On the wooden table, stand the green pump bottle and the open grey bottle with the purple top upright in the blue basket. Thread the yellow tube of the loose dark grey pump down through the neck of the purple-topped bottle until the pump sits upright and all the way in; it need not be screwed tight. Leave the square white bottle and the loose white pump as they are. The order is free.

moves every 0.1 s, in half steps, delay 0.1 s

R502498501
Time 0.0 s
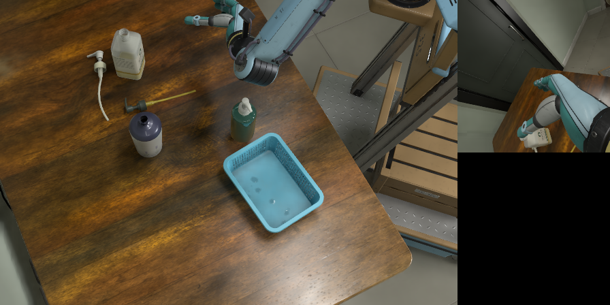C566 R499822481416523549554528580096t515488623i521606624m504606625r487607622l472604602e581737470

R504498498500498500500
R507500497501496498500
R513504492502490494500
R521508488504484491500
R530514479505478486500
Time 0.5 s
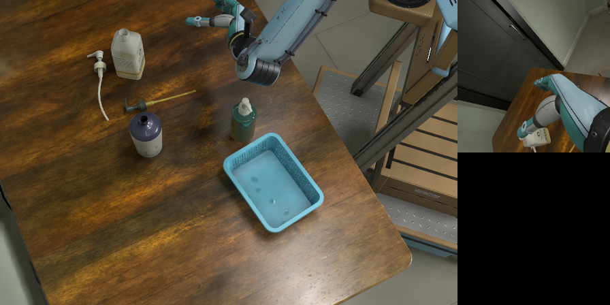C566 R499822481415524548553527581096t515488623i521606624m504606625r487607622l472604602e582737470

R537518475507472483500
R540520472508466481500
R544522470508464481500
R545524468508462479500
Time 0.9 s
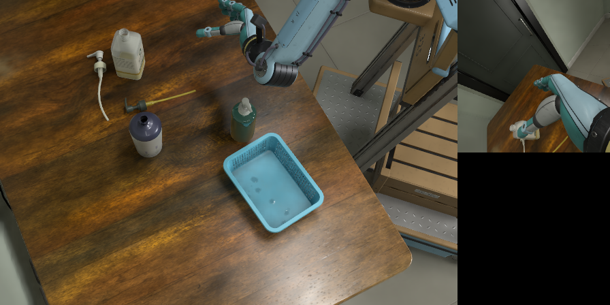C566 R505825476411530534541519589096t515488623i521606624m504606625r487607622l472604602e586734471

R545524468508462479500
R545522468509462477500
R545524468509462477500
R543524467509462477500
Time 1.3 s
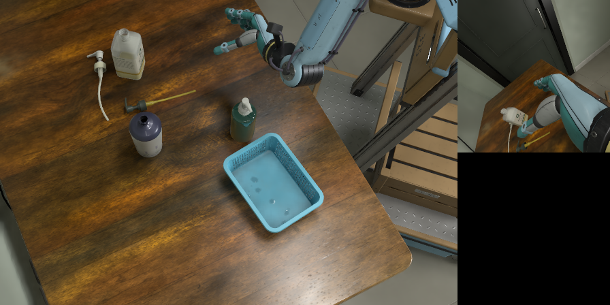C566 R511830470410539518524511596096t515488623i521606624m504606625r487607622l472604602e591731472

R543524467508462479500
R543526467508462479500
R543526467508462479500
R540528467511462478500
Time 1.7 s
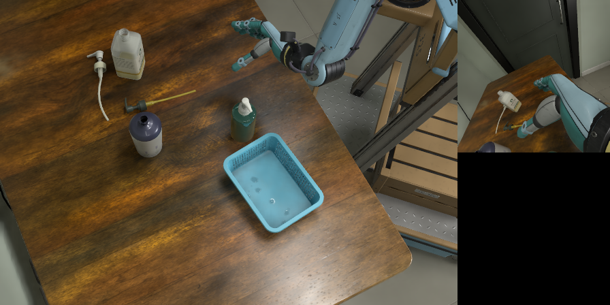C566 R519835463415552498499504600096t515488623i521606624m504606625r487607622l472604602e594729474

R540530467511462478500
R540534467509462477500
R542536466508462479500
R540540467508462479500
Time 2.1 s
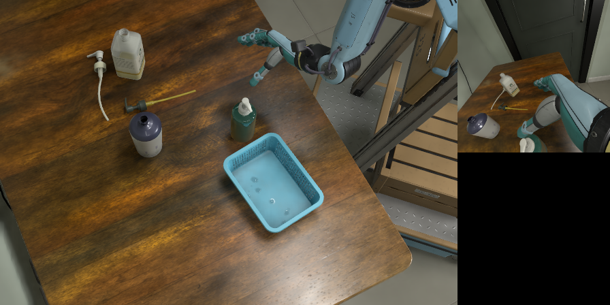C566 R525840457423562484480500598096t515488623i521606624m504606625r487607622l472604602e597727475

R539544466508464479500
R535546468507466480500
R530544475507472483500
R523536482505478486500
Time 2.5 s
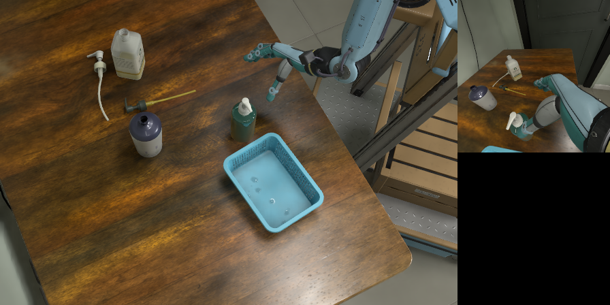C566 R533849450438573471456499590096t515488623i521606624m504606625r487607622l472604602e597728475

R518526486504484491500
R511516491
R508508496
hold
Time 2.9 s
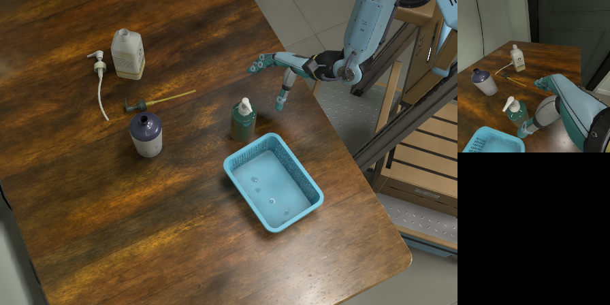C566 R537855447446577467447500585096t515488623i521606624m504606625r487607622l472604602e596729473

hold
hold
hold
hold
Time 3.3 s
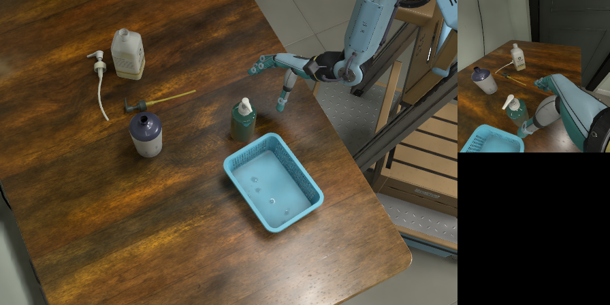C566 R537855447447578466446500584096t515488623i521606624m504606625r487607622l472604602e596729473

hold
R502496501
hold
hold
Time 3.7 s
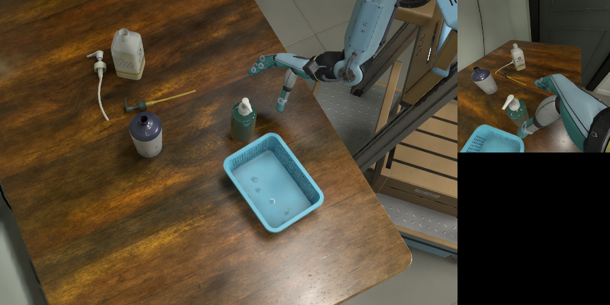C566 R537855447447578466447500584096t515488623i521606624m504606625r487607622l472604602e596729473

hold
R498506499
R493514495500498500500t500501500i500499500m500499500r500499500l500499500
R485528490t500505501i500497501
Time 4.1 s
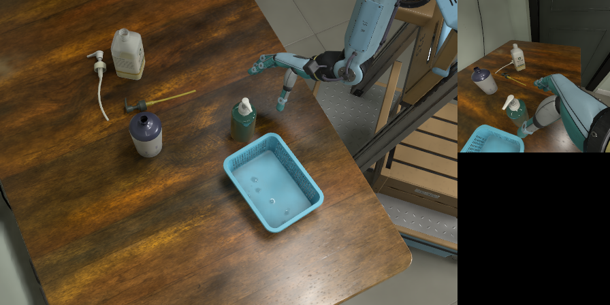C566 R537855447447578466447500584096t515488623i521606624m504606625r487607622l472604602e596729473

R479538485t500501500i500499500r500499500
R472550480t500502501i500497501m500496500r500496500l500498501
R469558478t500504501i500496501m500498500r500499500l500500501
R469560478t500505501i500495501m500496500r500496500l500498502
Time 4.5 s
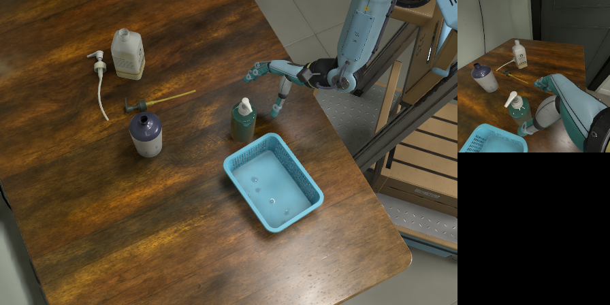C566 R534860445447578466446500584096t515491624i521603625m504605625r487605622l472603602e591734467

R470556481t500503501i500498500m500499500r500496500l500497502
R473550483t500509502i500496501m500497501e471544462
R476542485t500502500i500499500m500498500r500499500l500501500e476538468
R484532488t500504499i500495500m500494500r500497500l501500500e483528476
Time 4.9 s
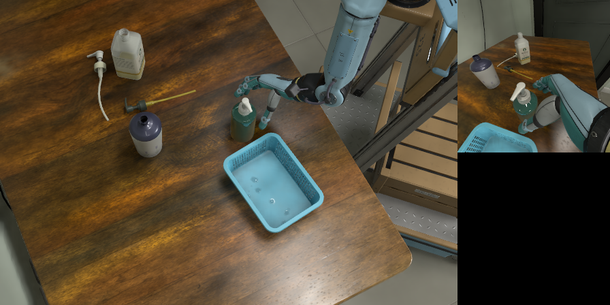C566 R528872441447578466446500584089t515496625i521599626m504602625r488600622l472600605e584743459

R489520492t500504498i500493499m500492499r500494500l500497501e489520485
R495510497t500508499i500491499m500490500r500490500l500493503
Rt500510500i500491500m500489500r500489500l500492503
Rt500510500i500490500m500489500r500489500l500494503
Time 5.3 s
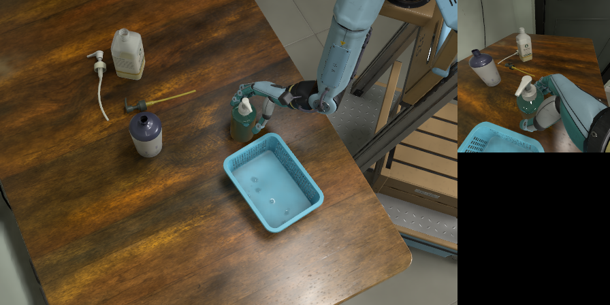C566 R526876439447578466446500584076t515502624i521592626m504594625r488596622l472598606e582747456

Rt500511500i500489500m500489500r500489500l500493502
Rt500501500i500499500m500501500r500495500l500492501
Rt500509500i500497500m500501500l500493501
Rt501518498i500493499m500499499
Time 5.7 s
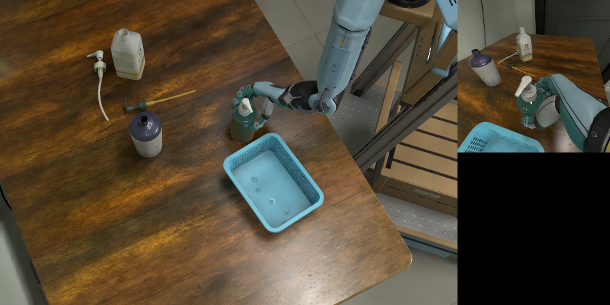C566 R525877439447578466446500584058t515510625i521583626m504583625r488582622l472589609e582747456

Rt501522497i500490499m500496499
R502494501i499488499
R502488501t501522496i499483498m500491499r500497500l500496500
R503474500r500496500
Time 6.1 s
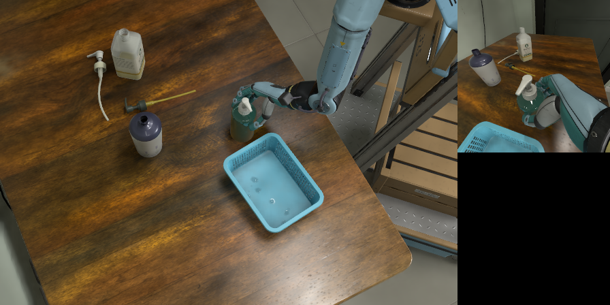C566 R526877439447578466446500584056t515514624i521585625m504585625r488581622l472584610e582747456

R502456497t503521496
R506436492t503522496i500484499
R508420486
R512414479
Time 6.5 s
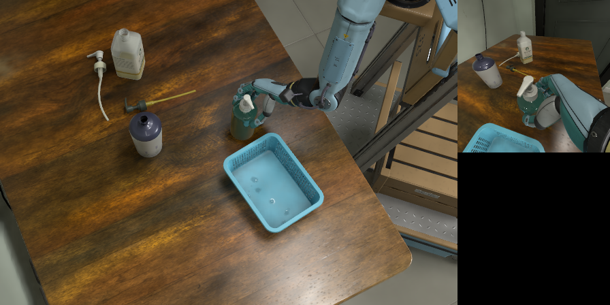C566 R526871438447578466446500584056t514513624i521584625m504584625r488578622l472580610e584743459

R512416477
R513432478
R509448484
R507468490
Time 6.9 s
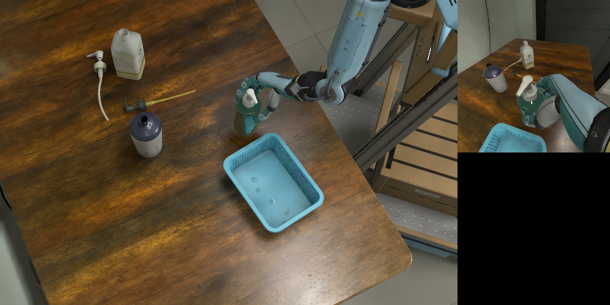C566 R527858435447578466446500584056t514513624i521584625m504584625r488578622l472580610e591734467

R503482495500500500500
hold
hold
hold
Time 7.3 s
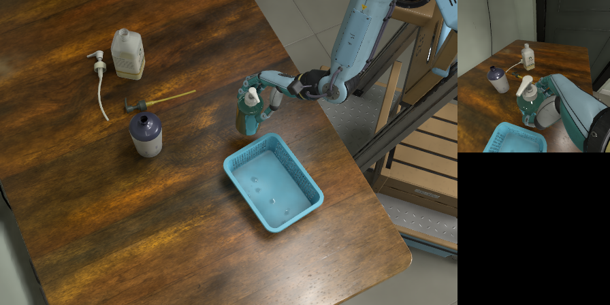C566 R528854433447578466446500584056t514513624i521584625m504584625r488578622l472580610e593732469

R506496492500496500500
R511496481500492500500
R522496459500484500500t504523496
R530496440500476500500
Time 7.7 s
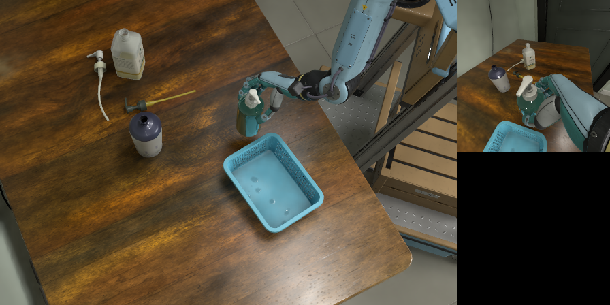C566 R528853432448578466445500583056t514513624i521584625m504584625r488578622l472580610e593732469

R539496417500466500500
R548496402500458500500
R553496391500454500500
R554498386497454500500
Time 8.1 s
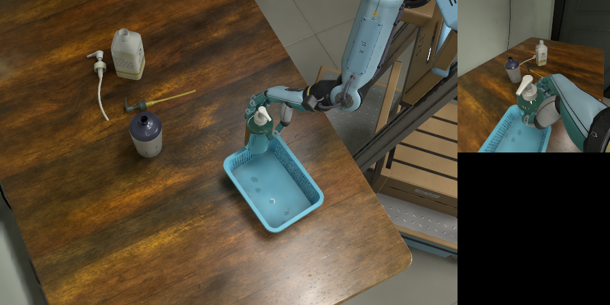C566 R535853419455578457430500572056t516513624i521584625m504584625r488578622l472580610e595733466

R553498388497454500500
R549504393500456500500
R545514407500460500500
R537530423500468500500
